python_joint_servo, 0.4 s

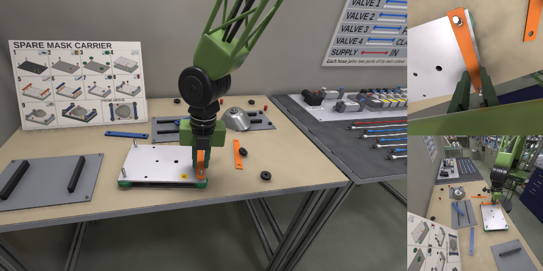R joints -8 39 116 3 26 54, 758 101 34, -2 2 -100, -75 -66 0, 21. Torso joints 641. Base. Camera 500 435 446, 49 -65 -58, -77 -64 6
arm.servo_j([-0.136, 0.689, 2.019, 0.050, 0.453, 0.944])
arm.gripper.move(0.021)
torso.move(0.641)
base.move(0.000, 0.000, 0.000)

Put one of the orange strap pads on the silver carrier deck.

arm.servo_j([-0.136, 0.697, 2.022, 0.051, 0.442, 0.941])
arm.gripper.move(0.000)
